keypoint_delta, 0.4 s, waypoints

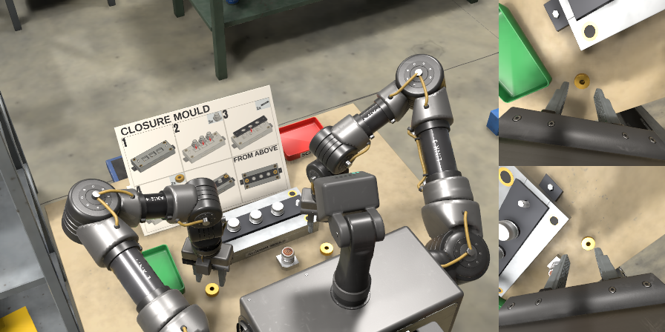R 143 1348 1075, 0 100 1, 99 1 -15, 46. L -131 1376 951, 0 100 0, 97 0 -24, 46. Base. Camera 2299, -2 72 69, 100 3 0

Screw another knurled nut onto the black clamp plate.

R514529495501499492502499504 L499500500 B500500500
